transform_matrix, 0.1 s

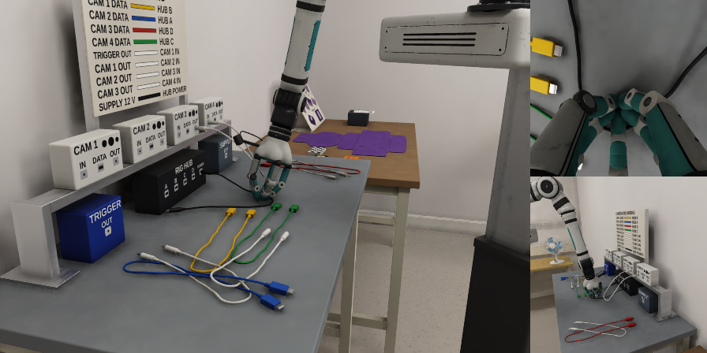R 479 299 17, -5 36 -93, 13 -92 -37, 7, tips 0 -12 147, 12 -4 147, 7 8 146, -7 9 146, -11 -4 147. Base. Camera -516 817 401, 85 -45 -29, -47 -88 0
matrix: 0.990 0.127 -0.054 0.479 0.138 -0.922 0.361 0.299 -0.003 -0.365 -0.931 0.017; gripper: 0.007; thumb: 0.000 -0.012 0.147; index: 0.012 -0.004 0.147; middle: 0.007 0.008 0.146; ring: -0.007 0.009 0.146; little: -0.011 -0.004 0.147
base: 0.000 0.000 0.000

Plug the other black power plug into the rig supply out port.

matrix: 0.990 0.128 -0.055 0.482 0.139 -0.922 0.360 0.277 -0.005 -0.365 -0.931 0.016; gripper: 0.006; thumb: 0.000 -0.011 0.147; index: 0.011 -0.003 0.146; middle: 0.007 0.009 0.146; little: -0.010 -0.003 0.147
